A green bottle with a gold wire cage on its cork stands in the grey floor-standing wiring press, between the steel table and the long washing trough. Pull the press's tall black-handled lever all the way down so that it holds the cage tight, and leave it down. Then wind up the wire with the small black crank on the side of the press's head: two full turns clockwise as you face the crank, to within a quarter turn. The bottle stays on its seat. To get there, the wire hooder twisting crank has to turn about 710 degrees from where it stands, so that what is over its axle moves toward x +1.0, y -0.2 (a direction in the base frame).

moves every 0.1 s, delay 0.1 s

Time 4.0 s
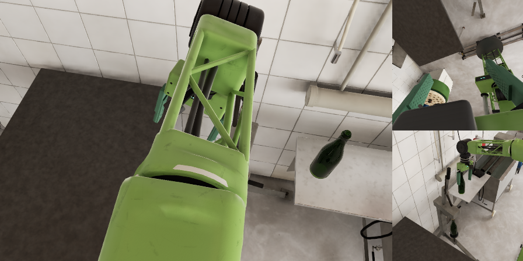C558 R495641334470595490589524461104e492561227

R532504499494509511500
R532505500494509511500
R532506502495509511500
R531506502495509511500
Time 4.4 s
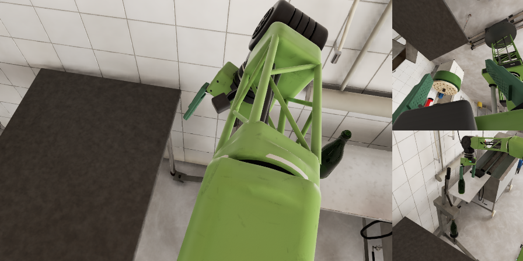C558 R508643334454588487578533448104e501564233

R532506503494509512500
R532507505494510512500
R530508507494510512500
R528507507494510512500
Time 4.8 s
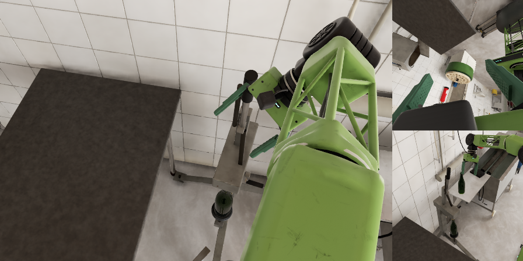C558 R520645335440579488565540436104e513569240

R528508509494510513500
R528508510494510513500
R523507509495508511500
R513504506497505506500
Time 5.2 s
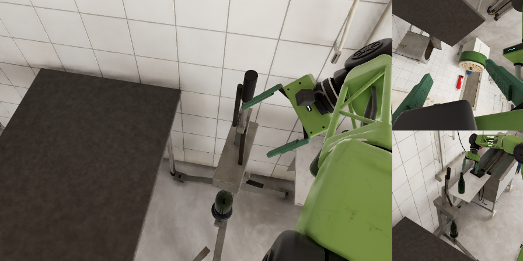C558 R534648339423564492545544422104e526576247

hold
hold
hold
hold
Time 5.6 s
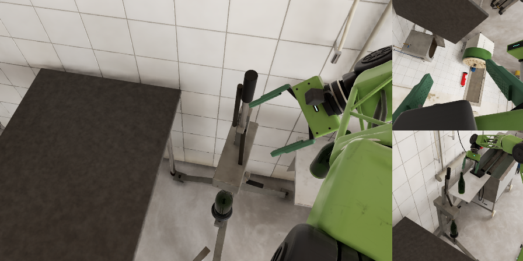C558 R535649340421561493541544420104e529578249

hold
B500496500
B500485500
B499470500
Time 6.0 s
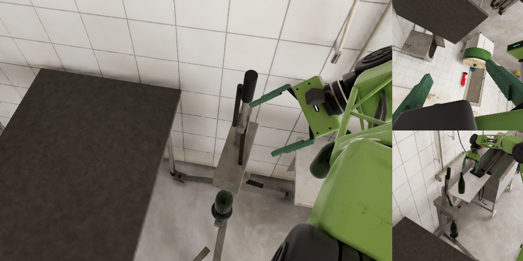C558 R536649340421561493541544420104e530578249

B499457500
B499449500
B498445500
B499446500
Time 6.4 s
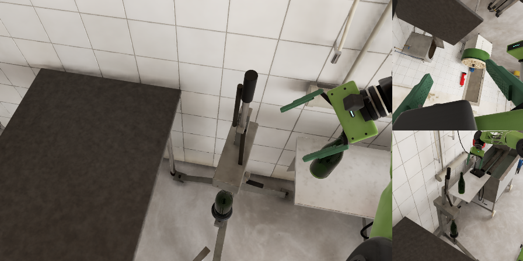C558 R555649337421561493541544420104e546578246

B499452500
B499463500
B500476500
B500490500
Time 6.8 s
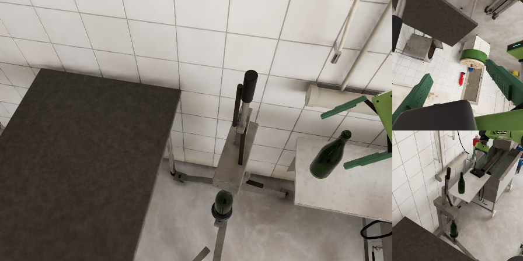C558 R574649333421561493541544420104e566578243

hold
hold
hold
hold
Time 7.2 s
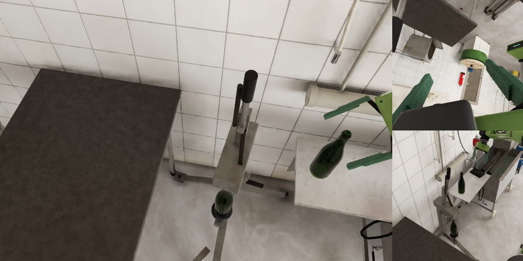C558 R574649333421561493541544420104e568578242

hold
hold
R497504507499502503500
R493508513497504505500
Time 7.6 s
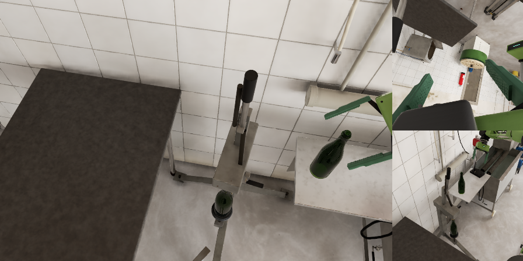C558 R575649333421561493541544420104e568578242

R491512519496506507500
R490512521496507508500
R490512523496507509500
R489512525496508510500
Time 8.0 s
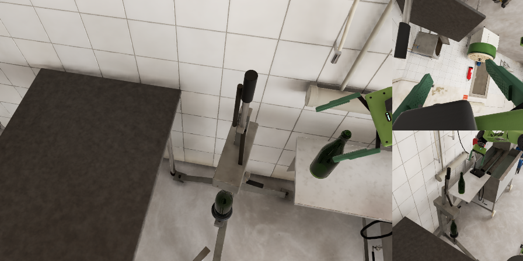C558 R571654341414552497529543415104e571582248

R488513527495509511500
R488513527495509511500
R489513528495509512500
R490512527495510512500
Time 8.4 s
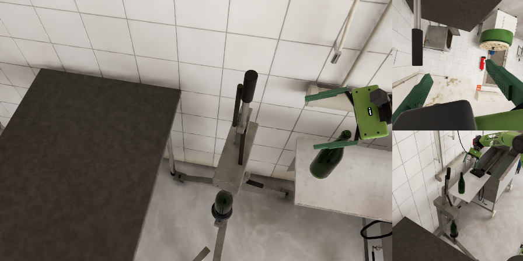C558 R565660353408538505511540409104e573588256

R492510526494510512500
R492509525495510512500
R493509525495510512500
R494507523495510511500
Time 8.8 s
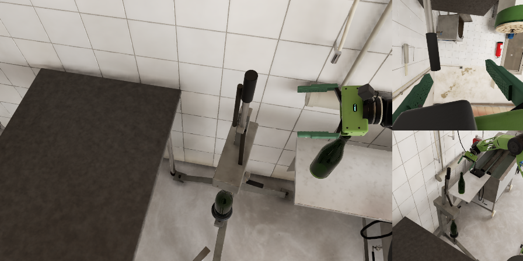C558 R562663363404524515494533406104e575594263

R495506521495509511500
R496506519495508511500
R497504518496508510500
R498502516496507508500
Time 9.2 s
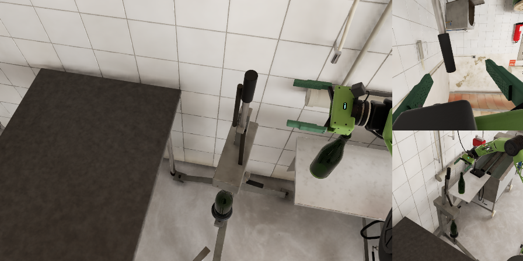C558 R560666372404510526477523405104e576599269

R498502513496506507500
R499503511497505506500
R500502506499503504500
hold
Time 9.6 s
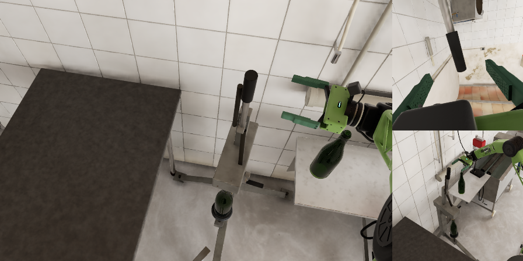C558 R559667378406500535466514407104e576601271

R500500500500501500500
R500499500
hold
hold
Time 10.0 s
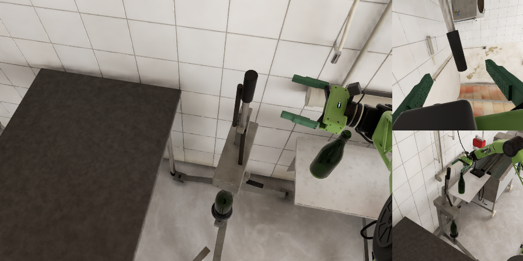C558 R559667378407500536465514408104e576601271

hold
R493499502500500500496
R486499505500499500491
R480499507
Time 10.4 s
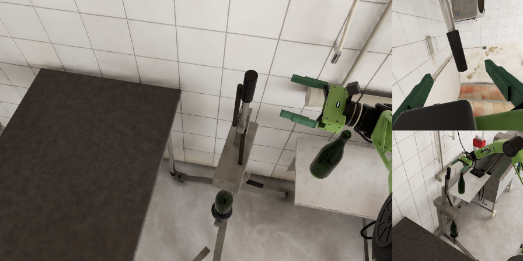C558 R557667379407500535465514407097e575601271

R478499507500499500494
R476498507
R475498508500500500493
R474499510
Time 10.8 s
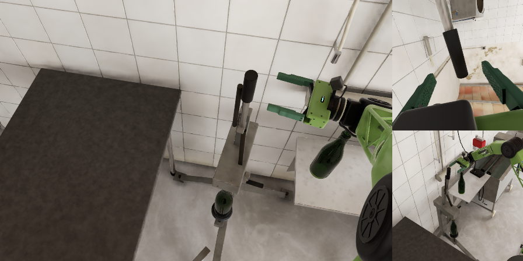C558 R547666382406500534466514407086e570601273

R474498510500499500494
R473498509
R473499509501499500495
R476498508
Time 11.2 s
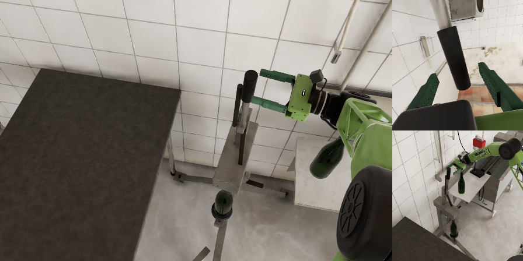C558 R536666386406500533467514407074e564600276

R479499509500500500496
R482499507
R484499505
R490499503
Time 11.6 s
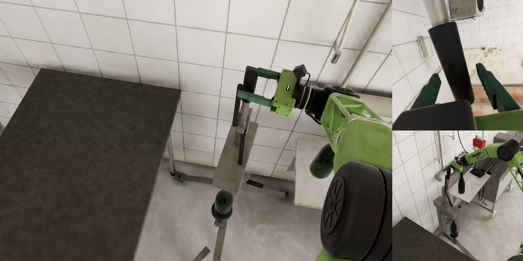C558 R528665389406500533468515407067e559601277

hold
hold
R501500500500499500460
R500500500500499500460
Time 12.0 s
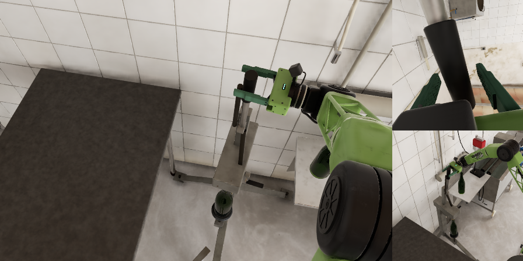C558 R525665390406500533467515407067e557600278

R500501501500500500460
hold
R500500500
hold
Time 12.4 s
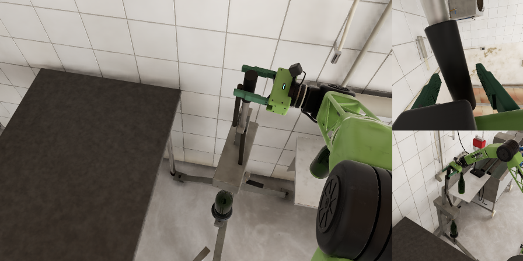C558 R525665390405500532468515406066e557601278

R500500499500500500460
R500500500500500500460
R501500502500500500466
hold
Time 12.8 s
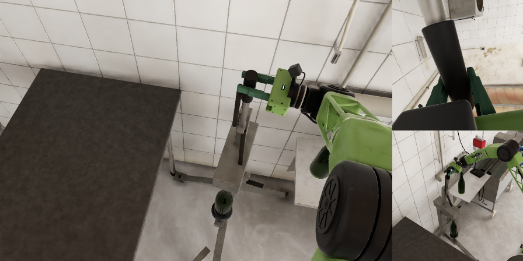C558 R525665389405500532468515406034e557601278

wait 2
R501501499501500499500
R499501495503500499500
R498502490505500498500
R497503486506500498500
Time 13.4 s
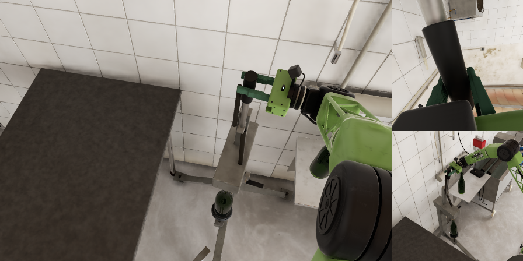C558 R525665388405500532468517407033e557600277

R496504484507500498500
R495505483507500497500
R495505483507500497500
R495506483507500497500
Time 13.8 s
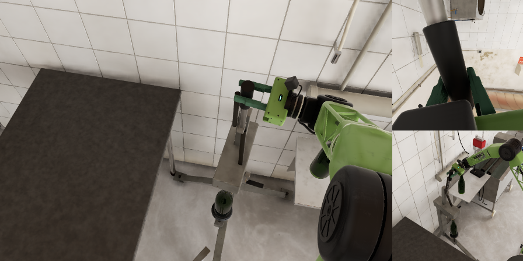C558 R523667382405500533469528409034e556597274

R495507483507500497500
R495507483507500498500
R495508484506499498500
R495508484506500498500
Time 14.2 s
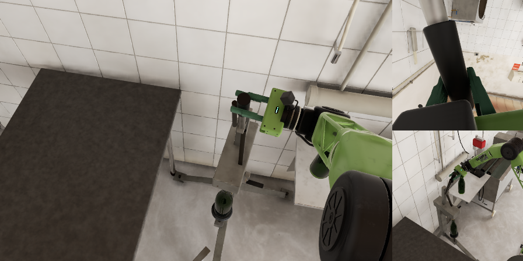C558 R521669376406500533469537412034e555594271

R495509484507500497500
R495509484507500497500
R495509485507499497500
R496510485507499497500
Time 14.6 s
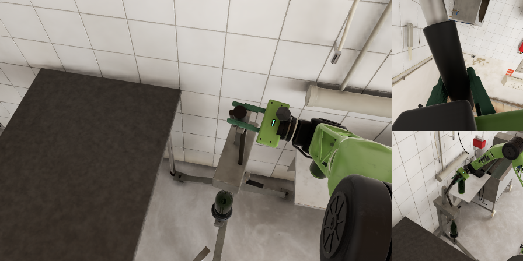C558 R518672369406500533471547416034e554592269

R496510485507499497500
R496511485507500497500
R496511486506500497500
R496512486506499497500
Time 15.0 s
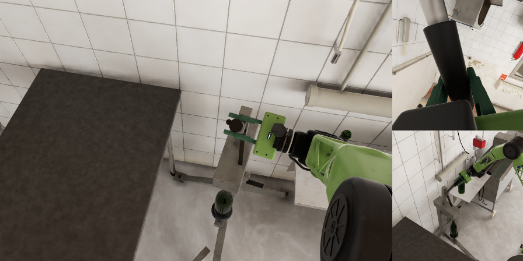C558 R516676363406500533473556422034e554591268

R496512486507499497500
R496513487507499497500
R496513487507500497500
R496513487507500497500
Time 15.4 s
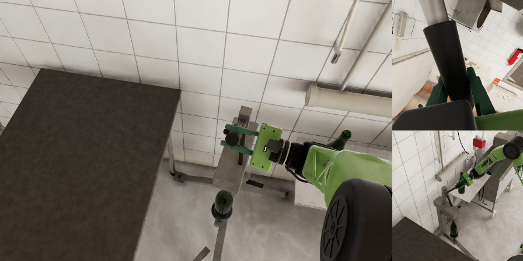C558 R514681357405499533475566429034e553591268

R496513488507499497500
R497513489506499497500
R497514489507500497500
R497514489506500497500
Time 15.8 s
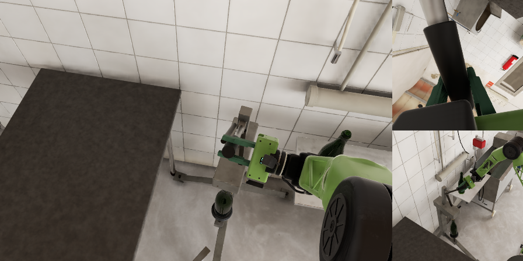C558 R512686351405499533477573436034e553591268

R498509494504500498500
hold
R500502500
hold
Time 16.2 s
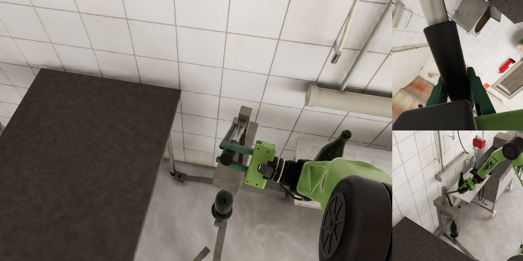C558 R512689349406499533479577439034e554592269

R500502500
R499507496503499499500
R498511493505499498500
R498509495504500498500
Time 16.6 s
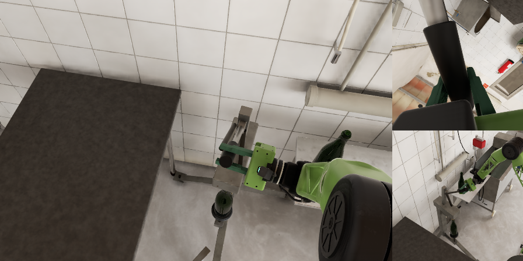C558 R511690348405499532479578441034e554592269

hold
hold
hold
R499507497503500499500
R498512494505500498500
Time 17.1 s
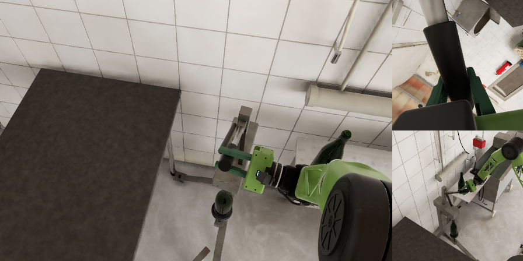C558 R511692347405499532480580443034e554593270

R499510496504500498500
hold
R500502501
hold
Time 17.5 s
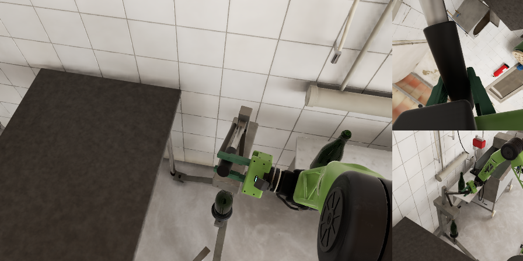C558 R510695345405499532481583447034e554594271

R500502501
R499507498503500499500
R498512495505500498500
R499509496504500498500
hold
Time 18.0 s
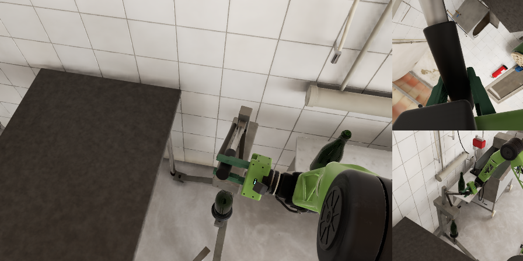C558 R510697343405499533482585450034e554595272

hold
R499508498503500498500
R498513495505500498500
R499510496504499498500
